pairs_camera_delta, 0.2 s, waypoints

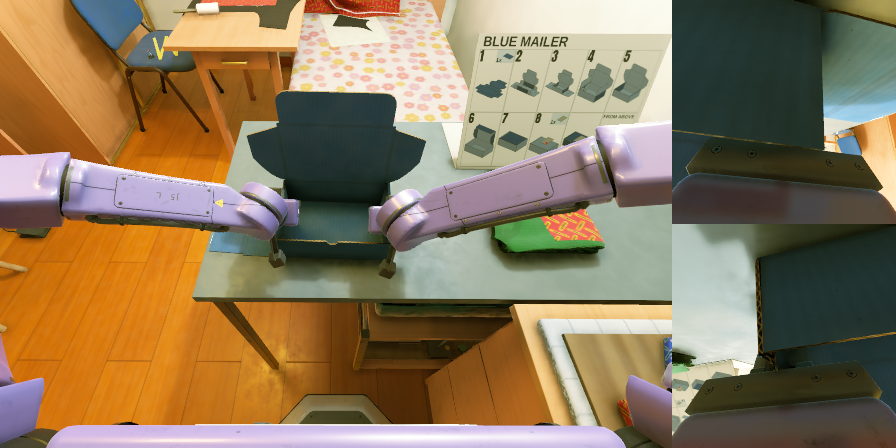R 110 -8 664, 2 -2 100, -100 -3 2, 14. L -117 -27 687, 3 -4 100, -100 -3 3, 7. Base. Head 0 55. Camera 572, 0 -58 -82

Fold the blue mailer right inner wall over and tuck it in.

R: position x=+3 y=+0 z=+4 rotation rx=+0.0 ry=+0.4 rz=-0.2 grip=-8 | L: position x=+0 y=+3 z=+6 rotation rx=-0.2 ry=-0.2 rz=+0.0 grip=-7 | base forward=+0 left=+0 turn_left=+0.0
